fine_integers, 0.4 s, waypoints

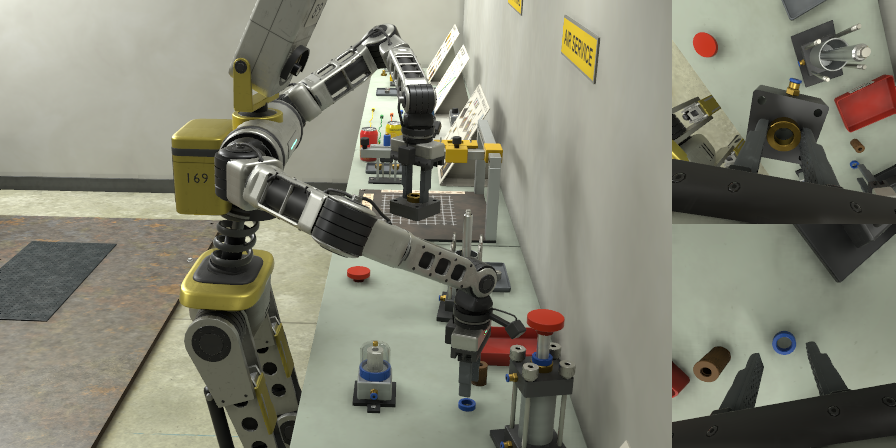R 476 -295 54, 0 0 -100, -28 -96 0, 50. L 364 80 288, 0 0 -100, 78 -62 0, 36. Base. Camera 388 -1694 865, -10 93 -34, 99 11 0
47620,-29456,5351,-31075,4440,-39,4978,36380,8031,28779,-28266,-13650,63,3574,0,0,0

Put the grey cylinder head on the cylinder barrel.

47586,-29444,5384,-31074,4437,-44,4978,40656,9203,30778,-21913,-22510,24,2564,1,0,0
